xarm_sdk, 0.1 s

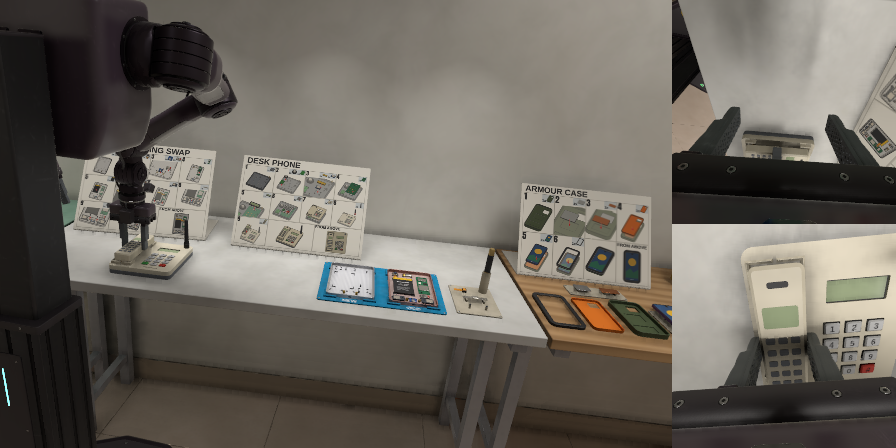R 368 82 832, 0 0 -100, 9 -100 0, 46. L 347 307 922, 3 -31 -95, 99 11 0, 90. Base. Camera -756 -647 1400, 93 13 -34, 18 -98 9
right.set_servo_cartesian([368.1, 82.4, 832.4, 179.9, 0.2, 5.4])
right.set_gripper_position(352)
left.set_servo_cartesian([346.5, 307.3, 921.5, -179.8, 18.2, 96.2])
left.set_gripper_position(695)
base.move(0.0, 0.0, 0.0)

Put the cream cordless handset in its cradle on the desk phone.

right.set_servo_cartesian([367.8, 83.0, 831.7, 179.9, 0.2, 5.4])
right.set_gripper_position(306)
left.set_servo_cartesian([346.5, 307.3, 921.6, -179.8, 18.2, 96.2])
base.move(0.1, -0.1, 0.0)
